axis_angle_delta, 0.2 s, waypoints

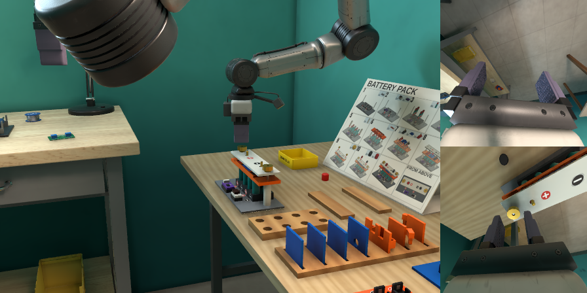R 277 -345 139, 0 0 -100, -19 98 0, 38. L 442 193 394, 0 0 -100, 0 100 0, 94. Base. Camera 56 836 439, 22 -94 -26, -97 -23 -1

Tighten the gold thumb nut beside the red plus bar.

right position: -0.1 0.0 0.0
left position: 0.0 0.0 0.0
